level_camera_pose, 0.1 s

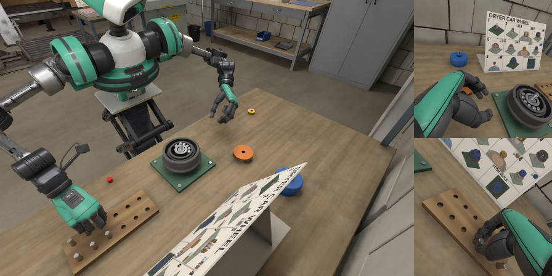R -306 565 271, 0 100 0, 85 0 -52, 5, tips 15 34 125, 24 54 127, 7 55 126, -10 41 66, -22 39 60. L 38 478 637, -54 67 -52, -69 0 72, 28, tips 15 -25 124, 24 -68 125, 6 -68 125, -10 -41 66, -22 -40 60. Base. Camera 1471, 0 68 74, 100 0 0
R423641318500600500585500448005t500500500i500500500m500500500r500500500l500500500 L510620409446567448431500572028t500500500i500500500m500500500r500500500l500500500 B500500500

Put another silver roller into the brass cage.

R423641318500600500585500448000t500506498i499496498m499498498r500500499l501500499 Lm500501500r500500499
